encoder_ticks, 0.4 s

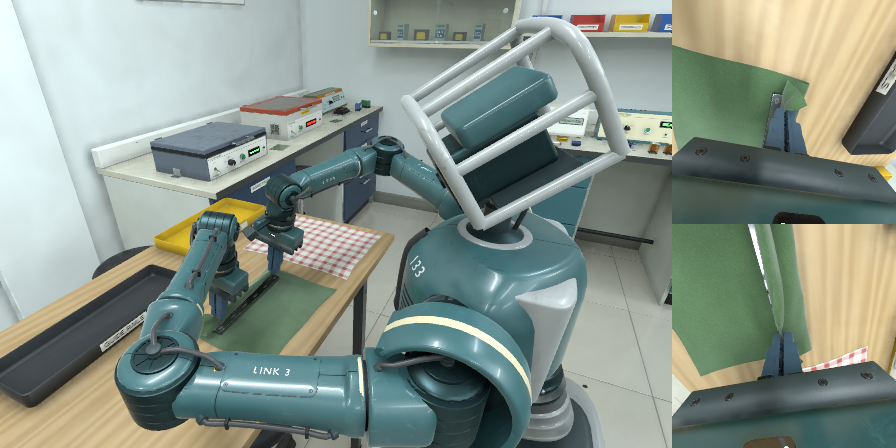R joints 104 32 -101 99 -89 81 -21, 499 -112 51, 20 0 -98, 98 -3 20, 3. L joints 91 25 -84 92 82 -90 -26, 517 72 47, 19 -3 -98, 98 -2 20, 3. Torso joints 255. Base. Camera 29 546 578, 37 -81 -46, -91 -42 0
3237,2411,903,3175,1036,2967,1804,3,3087,2337,1087,3090,2979,1027,1755,3,255,0,0,2048

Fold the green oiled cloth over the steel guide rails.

3220,2432,890,3245,1010,2949,1856,5,3072,2354,1067,3158,2964,1034,1811,6,254,0,0,2048
